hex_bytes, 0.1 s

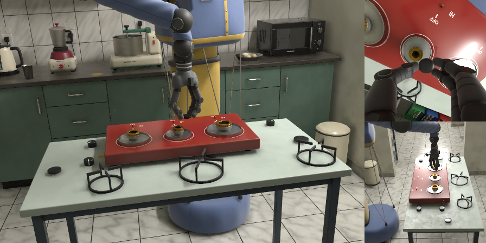R -7 481 1399, 0 100 0, 81 0 58, 31, tips 0 -27 176, 15 27 178, -15 27 178. Base. Camera 632, -2 34 94, 100 5 0

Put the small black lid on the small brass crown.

83579283F800800800E57800800800800800800800800800800800800
